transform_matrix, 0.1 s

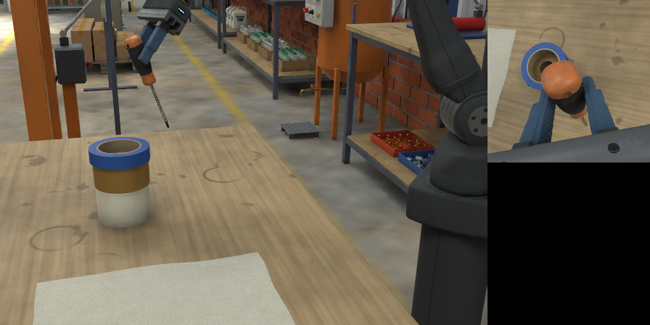R 484 -551 289, 62 -17 -77, -35 -93 -7, 33. Camera 1372 234 515, -79 -49 -36, -52 85 0
matrix: 0.705 -0.351 0.617 0.484 -0.313 -0.934 -0.173 -0.551 0.637 -0.071 -0.768 0.289; gripper: 0.033

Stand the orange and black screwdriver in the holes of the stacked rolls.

matrix: 0.621 -0.300 0.724 0.528 -0.229 -0.953 -0.199 -0.537 0.750 -0.042 -0.660 0.314; gripper: 0.023
